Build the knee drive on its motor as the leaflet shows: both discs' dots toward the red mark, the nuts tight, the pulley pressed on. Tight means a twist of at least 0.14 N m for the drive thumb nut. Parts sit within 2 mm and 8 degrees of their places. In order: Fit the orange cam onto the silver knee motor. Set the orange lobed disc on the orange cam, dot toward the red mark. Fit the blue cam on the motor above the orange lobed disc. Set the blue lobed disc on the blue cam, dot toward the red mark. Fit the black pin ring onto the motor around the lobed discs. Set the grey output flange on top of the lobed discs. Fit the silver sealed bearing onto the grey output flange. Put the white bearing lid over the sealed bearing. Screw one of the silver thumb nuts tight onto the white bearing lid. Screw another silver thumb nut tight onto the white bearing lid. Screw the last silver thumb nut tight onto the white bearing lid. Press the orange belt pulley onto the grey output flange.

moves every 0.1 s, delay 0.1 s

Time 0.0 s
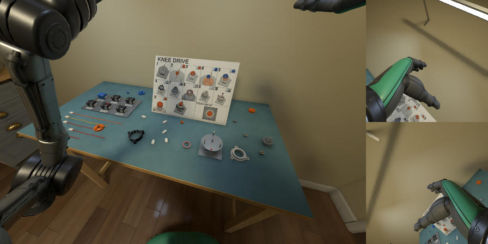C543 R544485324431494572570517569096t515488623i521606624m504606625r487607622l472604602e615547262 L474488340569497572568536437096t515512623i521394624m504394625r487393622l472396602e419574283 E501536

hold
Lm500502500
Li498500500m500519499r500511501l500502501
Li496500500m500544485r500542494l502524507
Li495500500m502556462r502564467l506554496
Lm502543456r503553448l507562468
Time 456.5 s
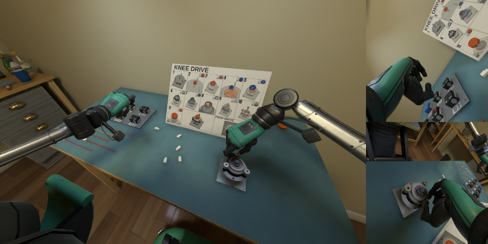C542 R541596309500600501403500477008t516530607i518561607m507543566r491540559l479540554e603561246 L435578362493571570449558436009t518470607i518436608m506456574r490460566l479461559e374547246 E522536

R500499499500502499500t503514493i502489494m500501503r499501503l500499502
R502501498500531499500t503522488i504482488m500500497r499501498l501500498e518502477
R502501498500550499500t503523487i503484490
R501500497500557499500t504519491i503487493m500500497r500500497l501501498
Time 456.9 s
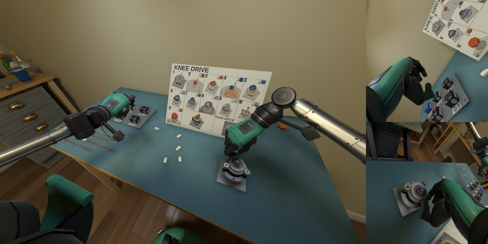C543 R541595309500600500404500472004t516532606i519558606m507544571r490541563l478539557e602561247 L435579361493571570449558436009t518470607i518436608m506456574r490460566l478461559e374547246 E522536

R501501497500558500500m500500497r500500497l501501498
R500502496500557500500t504516491i502488493m500500497l500500498
R499502496500556500500t504513493i502490495m500500497r500501497l500500498
R499502495501555500500t504511494i502492496m500500497l500500498
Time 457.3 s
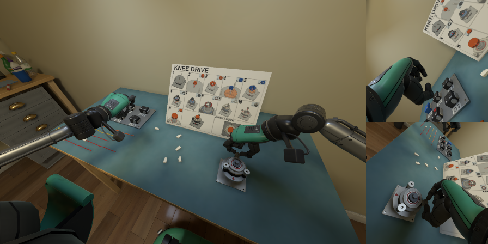C542 R543595310501600500420501560003t515533607i520558607m507543566r490541560l479540554e611561232 L435579362493571570449558436009t518470607i518436608m506456574r490460566l478461559e374547246 E522536

R498502495501550501500t505510494i499493496r500501497l500501498
R497501496501531501500t505509495i500493497m500501498l500501498
Ri500493497r500501498
R496501498500502500500l500501499
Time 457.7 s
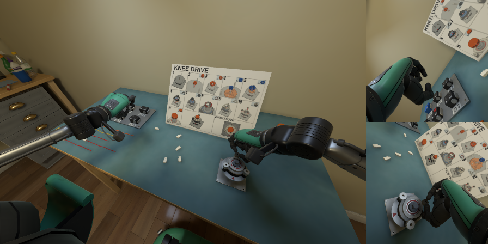C542 R543595309500600500463500593003t515533607i519559607m507543564r490542557l478541552e612562228 L435579362493571570449558436009t518470607i518436608m506456574r490460566l478461559e374547247 E522536

Rm500501499r500501499
R499499500500500500500
hold
hold
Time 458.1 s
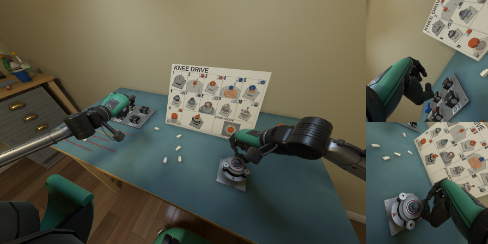C542 R543595309500600500465500594004t517533607i518559607m507545563r490543556l478542551e612562228 L435579362493571570449558436009t518470607i518436608m506456574r490460566l478461559e374547247 E522536

hold
R500500500500500500500
hold
hold
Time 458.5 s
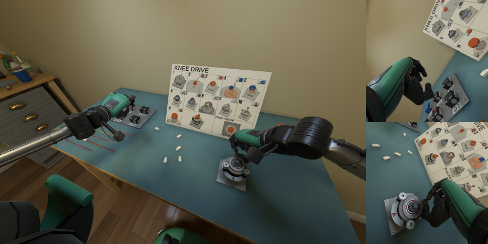C542 R544595309500600499464501593004t517533607i518559607m507545562r490543556l478542551e613562228 L435579362493571570449558436009t518470607i518436608m506456574r490460566l478461559e374547247 E522536

hold
hold
hold
hold
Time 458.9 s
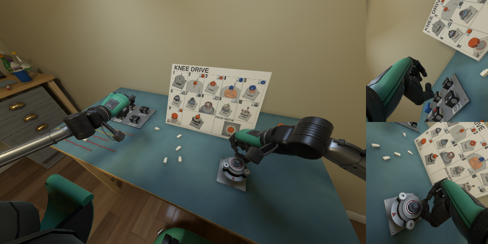C542 R544595309500600500464500593004t517533607i518559607m507545562r490543556l478542551e613562228 L435579362493571570449558436009t518470607i518436608m506456574r490460566l478461559e374547247 E522536

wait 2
R497500499500502500500t501504498i501496499
R495501497500500500500t499500500i500499500
R494502497500480500500t500499500i500501500
R495502498499459500500t501498500i500502500
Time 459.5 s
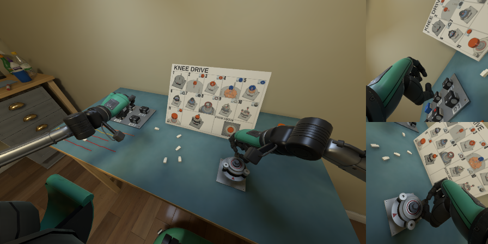C542 R543595309500600500462500593004t516533607i518560607m507545562r490543556l478542551e612562228 L435579362493571570449558436009t518470607i518436608m506456574r490460566l478461559e374547247 E522536

R497501500499448501500t502497500
R498500501500444501500
R498499502500442502500i500501500
R498499502500441502500
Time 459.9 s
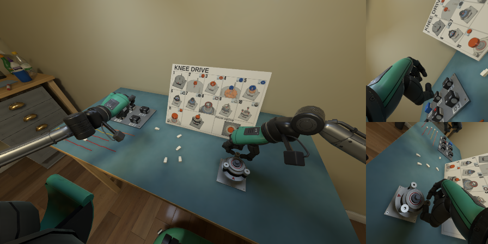C542 R542596309501600499414502551008t517530607i518561607m507545562r490543556l478542551e612561232 L435578362493571570449558436009t518470607i518436608m506456574r490460566l478461559e374547247 E522536

R498499501500441501500
R498499500500441501500i499500501m500499505r500498505l501498504
R498498500499458501500t500502499i500499500m500498512r500498510l501497509
R499499500499484500500t500509496i501493497m500499509r500498508l501498507
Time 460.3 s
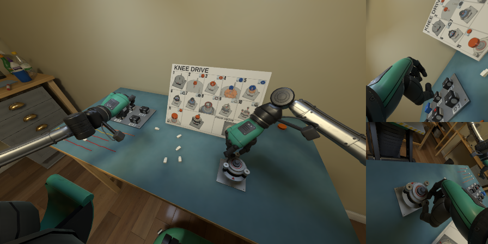C542 R541596309500600501405500469009t518530607i518562607m507545563r490542557l478541552e602561248 L435578362493571570449558436009t518470607i518436608m506456574r490460566l478461559e374547247 E522536

R501500499500514499500t501517492i503486492m500500503r500500502l500500502
R501500498500540499500t502524486i504480487m500500497r500500497l501500497e523502471
R501500498500554499500t503521489i503485491l501500497
R501501497500557500500i503484491m500500497r500500497l501501498
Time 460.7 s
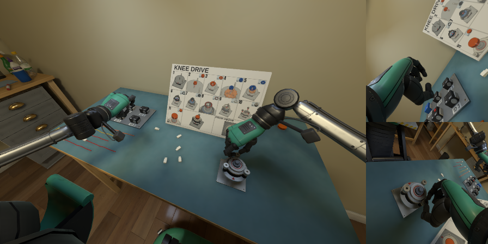C542 R541596310501600500400501490004t516532606i519558606m507543570r490540562l479539556e603561246 L435579362493571570449558436009t518470607i518436608m506456574r490460566l478461559e374547246 E522536

R500501497500557500500i503485491m500500497r500500497l500500498
R500501496500556500500t504518490i503486492m500500497l500500498
R499502496501556500500t503516491i502488493m500500497r500501497l500500498e508505476
R498502496501557500500t503513493i502489495m500500497r500500498e500513487
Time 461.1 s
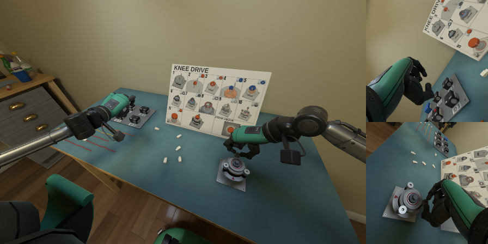C542 R543595310501600499425501566003t516533607i518559607m507543566r490540559l479539554e612560231 L435579362493571570449558436009t518470607i518436608m506456574r490460566l478461559e374547247 E522536

R498501496501544501500t501507497i501495498m500500499r500500499
R497501497501523501500t501500500i500499500m500500502r500499501l500500501
R496502498500494500500t501499500i500501500
R496502498499465499500t501497500i500502500r500500501
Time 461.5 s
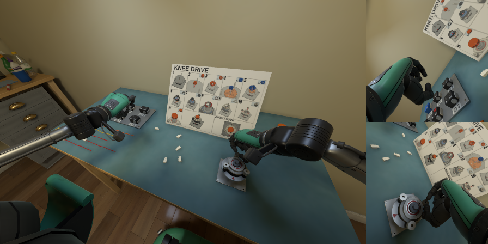C542 R543595309500600500465500594003t515533607i518559607m507543566r491540558l479540553e612564228 L435578362493571570449558436009t518470607i518436608m506456574r490460566l478461559e374547247 E522536

R497501500499449500500
R499500501500444501500
R499499502500443502500i500501500m500500501r500500501l500500501
R498499502500442502500
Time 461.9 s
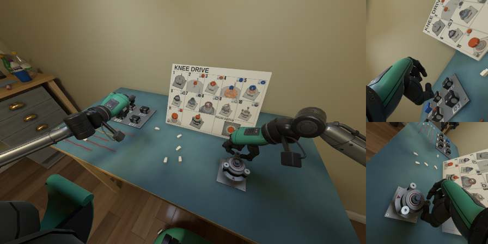C542 R542596309501600499412501547007t516530607i518561607m507543567r491540559l479540554e611562231 L435578362493571570449558436009t518470607i518436608m506456574r490460566l479461559e374547247 E522536

R498498501500441501500r500500501
R498498500500440501500t500501500
R497499500500452501500t501501499m499500507r499500506l500499505
R498499500499476500500t502507497i501495498m499500505r499500505l501499504
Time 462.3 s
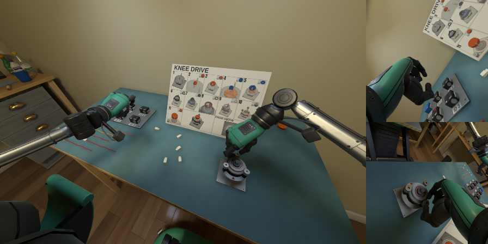C542 R541596309500600501406500466008t517530607i518562607m507543568r491540560l478540555e602562247 L435579362493571570449558436009t518470607i518436608m506456574r490460566l479461559e374547247 E522536

R500499499499505499500t502515493i502488494m500500502r500501502l501500501
R502499498500533499500t503522488i504481489m500500497r500500497l501501497e519502477
R501500498500550499500t503524486i503484490r500500497
R501500497500557500500t504522488i503485492m500500497r500500497l500500498
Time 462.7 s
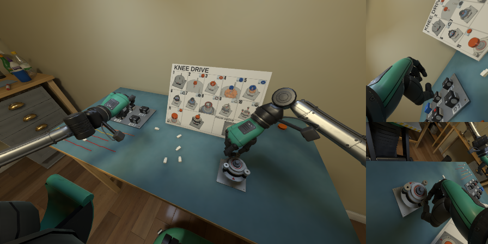C542 R541596310501600500401501484004t516532607i519558606m506543571r490540562l479540556e602562247 L435579362493571570449558436009t518470607i518436608m506456574r490460566l479461559e374547246 E522536

R501500497500558500500t504521488m500500497r500500497l500500498
R500501496500557500500t505519489i503486492m500500497l500500498
R499501496501555500500t505515491i502488494m500500497r500501497l500501498
R499501495501555500500t504513492i502490495m500500497l500501498
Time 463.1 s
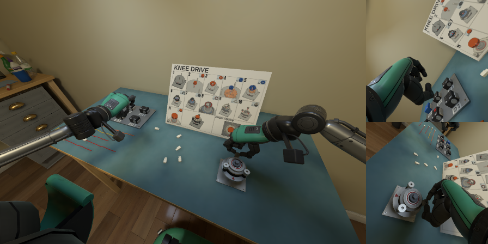C542 R543595310501600500421501562003t515533607i518558606m506543567r490540559l479540554e611562232 L435579362493571570449558436009t518470607i518436608m506456574r490460566l479461559e374547246 E522536

R498501496501549500500t504511493i502492496m500500497r500501498l500501498
R497501496501529500500t504510494i501493497m500501498r500501498l500501498
Rt504509495
Ri501493497m500501499r499501499l500501499
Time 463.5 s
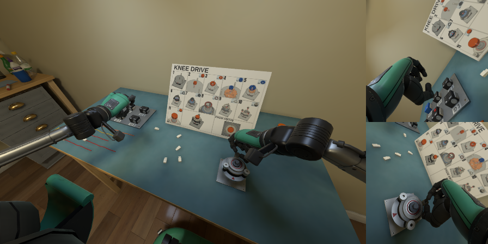C542 R543595309500600501465500594003t515533607i518559607m506544564r490541557l478541551e612563228 L435578362493571570449558436009t518470607i518436608m506456574r490460566l479461559e374547247 E522536

Rm500501499r499502499
R499499500
hold
hold
hold
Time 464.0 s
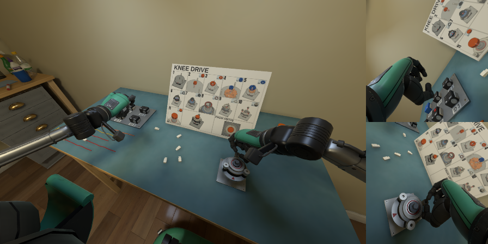C542 R543595309500600500464500593004t515533607i519559607m506545563r490543556l478542551e612563228 L435578362493571570449558436009t518470607i518436608m506456574r490460566l479461559e374547247 E522536

R500500500
hold
hold
hold
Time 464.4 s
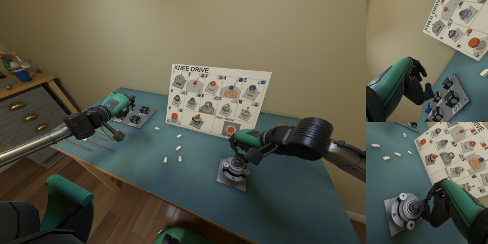C542 R543595309500600500464500593004t516533607i519559607m506545563r490543556l478542551e612563228 L435578362493571570449558436009t518470607i518436608m506456574r490460566l479461559e374547247 E522536

hold
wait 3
Rt504508496
R498500499500502500500t502504498i500497498
R496501498499499500500t499500500i500500501
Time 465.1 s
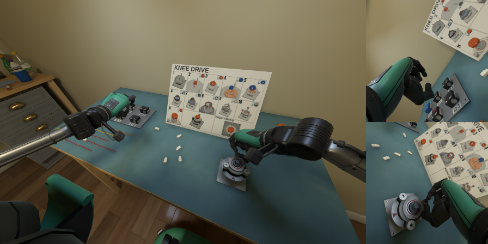C542 R543595309500600500465500594004t516533607i519559607m506545563r490543556l478542551e612563228 L435578362493571570449558436009t518470607i518436608m506456574r490460566l479461559e374547247 E522536

R495501498499479500500t500499500i500501500
R495501498499457500500t500498500i500502500
R497501500500446501500t501497500
R498500501500444502500t501498500
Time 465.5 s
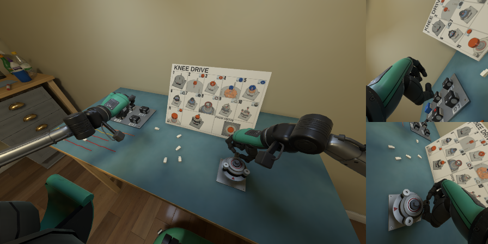C542 R542595309501600499439501579006t515532607i518560607m506545563r490543556l478542551e613562229 L435578362493571570449558436009t518470607i518436608m506456574r490460566l479461559e374547247 E522536

R499499502500443502500i500501500
R498499501500441501500t501499500
R497499501500441501500
R497499500499442501500t502500499i500500501m500499508r500497507l501497506
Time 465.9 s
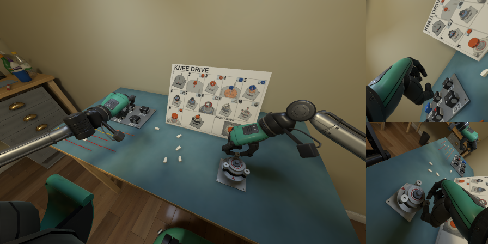C542 R542596309501600500400501509009t516530607i518561607m506545563r490543556l478542551e607562240 L435578362493571570449558436009t518470607i518436608m506456574r490460566l479461559e374547247 E522536

R498498500499461500500t501503499m500499511r500497510l501497509
R499499500499486500500t502510496i501493497m500499508r500498508l501498506
R501499498500517499500t502518492i503486492m500500501r500500501l500501500
R502500498500542499500m500500497r500500497l501500497e524503469
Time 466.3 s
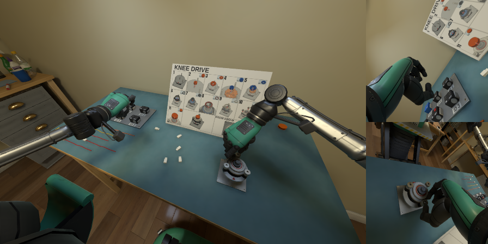C543 R541596309500600500411500455007t517530606i518561607m506543572r490540564l479539558e599561251 L435579361493571570449558436009t518470607i518436608m506456574r490460566l478461559e375547246 E522536

R502500497500555499500t503518491i502488493m500500497l501500498
R501500496500558500500i499487493m500500497r500500497l500501498
R500501497501557500500t507518490i500486492m500500497r500501497l500500498
R500501497500556500500m500500497l500500498
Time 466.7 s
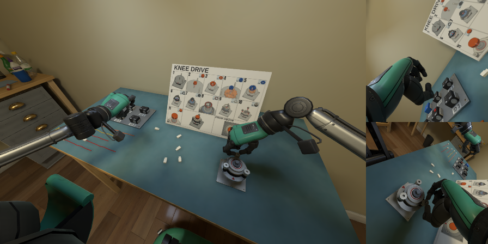C542 R542595310501600500403501524003t512533607i520558606m506544569r490540561l479540555e608562237 L435579362493571570449558436009t518470607i518436608m506456574r490460566l478461559e374547247 E522536

R500501496500555500500t509516491i499488493m500500497r500501497l500501498
R500501496501555500500t508514492i501490494m500500497l500501498
R499501497501542501500t509512493i502491495r500501498
R498501498501521501500t509510494i502492496m500501498r500501498l500501498
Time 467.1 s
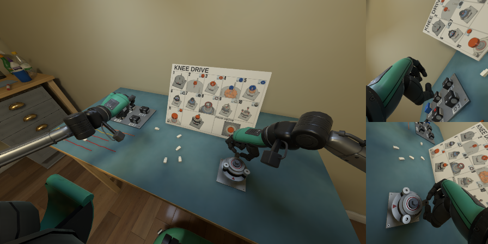C542 R543595309501600499449501586003t512534607i518559607m506544565r490541558l478541553e613562228 L435579362493571570449558436009t518470607i518436608m506456574r490460566l478461559e374547247 E522536

Rt509509495i501493497
Rt509508495r500501499
R499499500i500494497
hold
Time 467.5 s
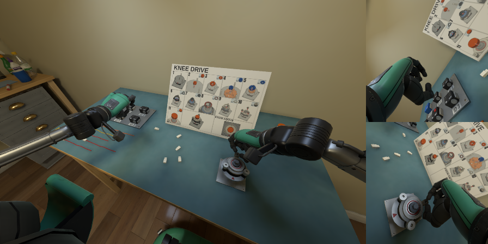C542 R543595309500600500465500594003t513534607i518559607m506545563r490542556l478542551e612563228 L435578362493571570449558436009t518470607i518436608m506456574r490460566l478461559e374547247 E522536

hold
hold
hold
R495500498500502500500t503505498i501497499
R494501497500499500500t500501500i500499500
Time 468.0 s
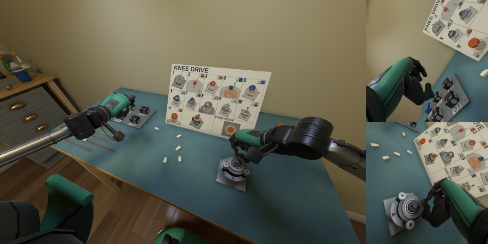C542 R544595310500600500465500594003t516533607i518559607m506545563r490543556l478542551e612562228 L435578362493571570449558436009t518470607i518436608m506456574r490460566l478461559e374547247 E522536

R493502497500481500500t500499500i500501500
R493503498499462500500t501498500i500501500
R496503499499454501500t501497500i500502500
R497503501500453501500
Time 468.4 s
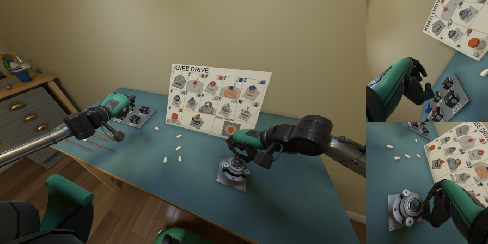C542 R542596309501600499442501581005t515532606i518560607m506545563r490543556l478542551e613561229 L435579362493571570449558436009t518470607i518436608m506456574r490460566l478461559e374547247 E522536

R498501502501453501500t501498500
R498500502500453501500
R498499501499454501500
R498498501499457501500t501500500i500498501m500499511r500498510l501497509
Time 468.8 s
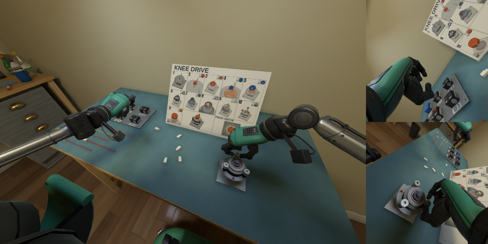C542 R542597309501600500404501526009t517529607i518562607m506545563r490543556l478542551e609562236 L435578362493571570449558436009t518470607i518436608m506456574r490460566l478461559e374547247 E522536

R499498501500472501500i500496501
R499499500500489500500t500501499
Ri501495500
Ri501495500
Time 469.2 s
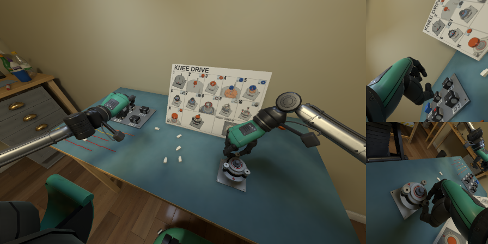C542 R541596309500600500401500485007t518529607i518559608m506543573r490541565l479539559e604562244 L435579362493571570449558436009t518470607i518436608m506456574r490460566l479461559e374547246 E522536

Ri500497500
Rt501507497i501495496m500500499r500500499l500500499
Rt501513494i502490492m500500497r500500497l501500497
Rt502518491i503486490
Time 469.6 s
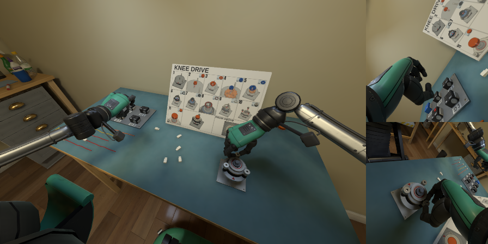C542 R541597309500600500401500485005t517530607i519557608m506544573r490541565l479539559e604562245 L435579362493571570449558436009t518470607i518436608m506456574r490460566l479461559e374547247 E522536

Rm500500497r500500497
R498500499500502500500m500500497r500500497l501500497
R499500499500510500500i503484490m500500497
R499500499500519500500m500500497r500500497
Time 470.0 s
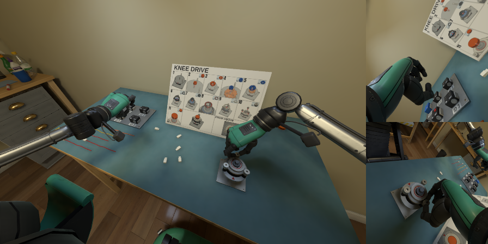C542 R541596309500600500401500488004t517531607i519558608m506544569r490541561l480539556e604562244 L435579362493571570449558436009t518470607i518436608m506456574r490460566l479461559e374547247 E522536

R499501499500524499500m500500497r500500497l500500498
R499501500500525499500e512498482
R499501500500526500500t505515491m500500497r500501497l500501498
R499501499500526500500
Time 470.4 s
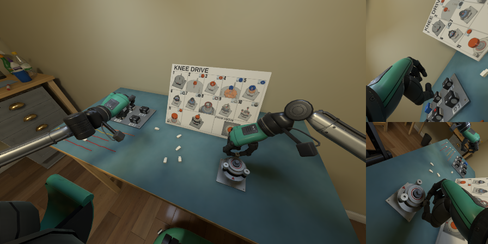C542 R542596309500600500402500521004t514532607i519558608m506544566r490540559l479539553e608562238 L435579362493571570449558436009t518470607i518436608m506456574r490460566l479461559e374547247 E522536

R499501499501525500500
R500501500500525499500m500501498r499501499l500501499
R500501500500526499500
R500501500500525500500
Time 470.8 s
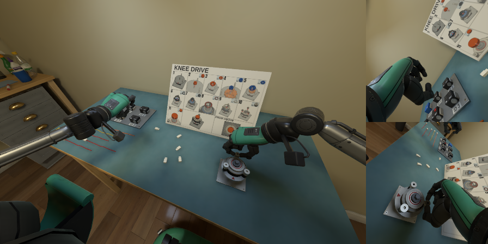C542 R542596309500600500413500550004t513532607i519558609m506544564r490541557l479540552e611561232 L435579362493571570449558436009t518470607i518436608m506456574r490460566l479461559e374547247 E522536

R500501500500516500500t508515491r500501499l500501499
hold
Rt510515490i502484490r500501499
hold
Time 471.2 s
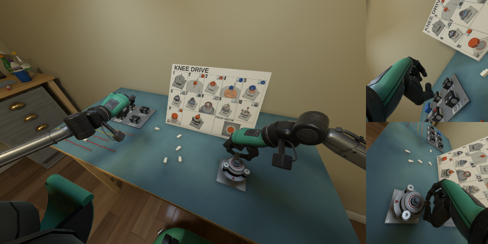C542 R542596309500600500427500568004t511532607i519558609m506545563r490542556l478541551e613561229 L435578362493571570449558437009t518470607i518436608m506456574r490460566l479461559e374547247 E522536

Rt508512493i501488493
R501501501500498500500t503504498i500496498
R503501502500496500500t499500500i500501500
R503500502500496499500t499498500i501501500
Rt498497500i500502500
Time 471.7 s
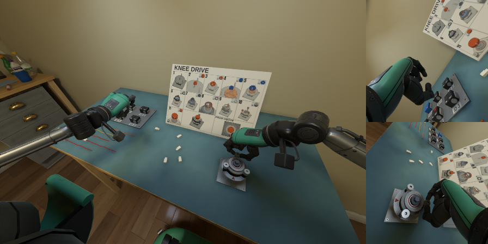C542 R542596309499600500424500565005t513532607i519559609m506545563r490543556l478541551e613561229 L435579362493571570449558436009t518470607i518436608m506456574r490460566l479461559e374547247 E522536

R501500500500499500500t499497500i500502500
Rt500497500i500503500
Rt500499500i500503500
R500500500i500502500
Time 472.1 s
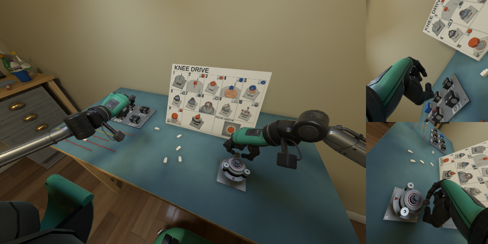C542 R543597309500600500423500564009t511529607i519561609m506545563r490543556l478541551e613561229 L435579362493571570449558436009t518470607i518436608m506456574r490460566l479461559e374547247 E522536

Rt503501499i499502499m500499505r500498504l501498502
Rt505501499m500498507r500499503l500498505
Rt505501499m500498508r500498507l500499504
Ri499500500m500500506r500499504l500499506
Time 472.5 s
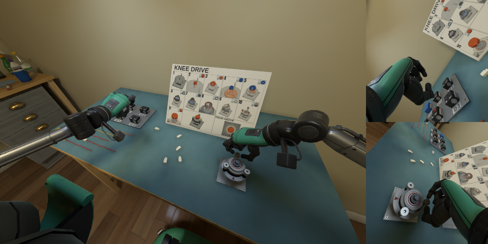C542 R543597309500600500423500564010t514529607i518564608m506543567r490541558l479540553e613561229 L435579362493571570449558436009t518470607i518436608m506456574r490460566l479461559e374547247 E522536

Rt502501500m500501504
R500500499m500501503r500500502l501500504
Rr500500502l501500502
Rr500500502
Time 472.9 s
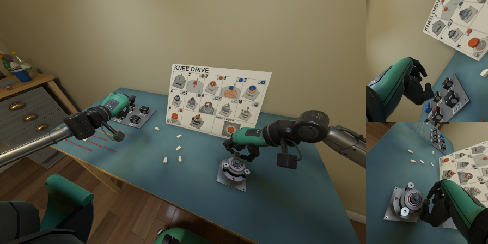C542 R543597309500600500423500564009t517530607i518564608m506543573r490540563l479539559e613561229 L435579362493571570449558436009t518470607i518436608m506456574r490460566l479461559e374547247 E522536

Rr500500502
Rr500500502
R500499500500491500500
R499498501500476500500
R499498502500465500500
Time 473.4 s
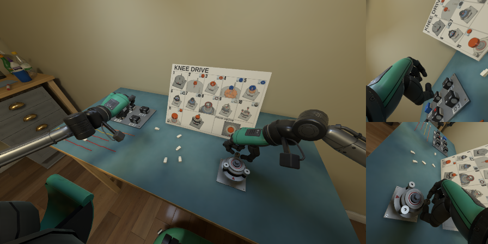C542 R543597309500600500417500556009t517530607i518564608m506543574r490540566l479539560e612561230 L435579362493571570449558436009t518470607i518436608m506456574r490460566l479461559e374547247 E522536

R498499501500461500500
R498499500500460501500
R499498500500460501500e484496529
R499498500500469500500t500505500i501495500
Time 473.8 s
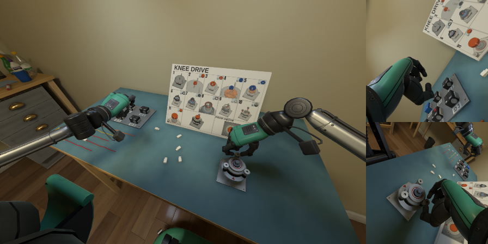C542 R542596309500600500400500503009t517530607i518564608m506543574r490540566l479539560e607562239 L435579362493571570449558436009t518470607i518436608m506456574r490460566l479461559e374547247 E522536

R499499500500485500500
Ri501495500
Rt500498500i500495500
Rt501503497i501494497m500500499r500500499l500500499
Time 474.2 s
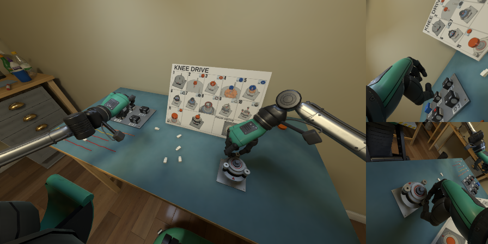C542 R542596310500600500402500482004t517533607i518560609m506543574r490540566l479539560e604560245 L435578362493571570449558436009t518470607i518436608m506456574r490460566l479461559e374547247 E522536

Rt501510494i502489493m500500497r500500497l500500498
Rt502516491i503486490l501500497
R501500500m500500497r500500497
Rt502517492i503484491m500500497r500500497l501501497
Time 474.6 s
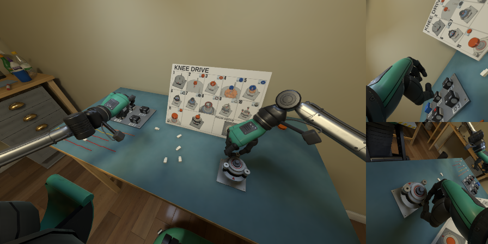C542 R542596310500600500402500482004t518533606i519559608m507544571r490540563l479539557e604561245 L435579362493571570449558436009t518470607i518436608m506456574r490460566l479461559e374547247 E522536

Rm500500497r500500497
R500500499500504499500i502484490m500500497r500500497l500500498
R501501500500514499500m500500497r500500497l500500498
R501502500500521500500
